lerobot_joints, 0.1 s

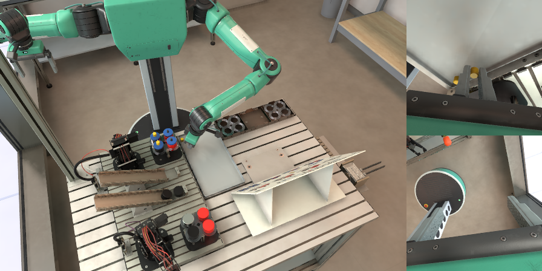R joints 110 98 -76 134 -67 116 -139, 295 -449 1169, -1 -1 -100, 0 -100 1, 110. L joints 64 34 -81 99 -99 80 -63, 528 88 845, -15 -21 -97, 81 -58 0, 14. Torso joints 661. Base. Camera 1331 -14 1926, -61 12 -78, 21 98 -1
{"right_j1.pos": 109.6, "right_j2.pos": 98.5, "right_j3.pos": -75.7, "right_j4.pos": 134.4, "right_j5.pos": -67.1, "right_j6.pos": 116.1, "right_j7.pos": -139.2, "right_grip.pos": 100, "left_j1.pos": 64.1, "left_j2.pos": 33.9, "left_j3.pos": -81.5, "left_j4.pos": 99.1, "left_j5.pos": -98.7, "left_j6.pos": 80.2, "left_j7.pos": -62.9, "left_grip.pos": 13, "t1.pos": 660.7, "forward.pos": 0.0, "left.pos": 0.0, "turn_left.pos": 0.0}

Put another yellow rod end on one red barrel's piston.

{"right_j1.pos": 109.6, "right_j2.pos": 98.5, "right_j3.pos": -75.7, "right_j4.pos": 134.4, "right_j5.pos": -67.1, "right_j6.pos": 116.1, "right_j7.pos": -139.2, "right_grip.pos": 100, "left_j1.pos": 67.2, "left_j2.pos": 33.8, "left_j3.pos": -79.8, "left_j4.pos": 101.0, "left_j5.pos": -95.7, "left_j6.pos": 83.7, "left_j7.pos": -61.4, "left_grip.pos": 0, "t1.pos": 660.7, "forward.pos": 0.0, "left.pos": 0.0, "turn_left.pos": 0.0}
